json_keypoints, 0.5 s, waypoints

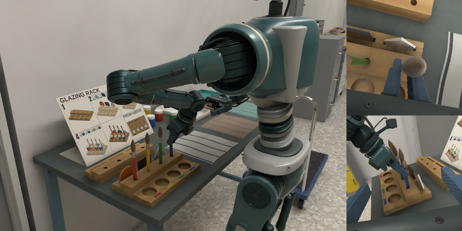R 329 -112 196, 25 96 -9, 97 -25 0, 110. L 360 72 113, 50 1 -87, 1 -100 0, 11. Base. Camera -287 925 614, 56 -75 -35, -80 -60 -1
{"right": {"points": [299.6, -228.1, 206.4, 266.4, -96.2, 195.7, 392.3, -128.6, 195.8]}, "left": {"points": [300.4, 70.8, 216.5, 360.4, 56.1, 112.5, 360.1, 87.1, 112.6]}, "base": [0.0, 0.0, 0.000]}

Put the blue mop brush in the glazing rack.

{"right": {"points": [299.5, -228.0, 206.5, 266.4, -96.1, 195.8, 392.3, -128.5, 195.9]}, "left": {"points": [300.5, 71.0, 216.5, 360.6, 39.6, 112.5, 360.1, 103.7, 112.6]}, "base": [-0.1, 0.0, 0.000]}
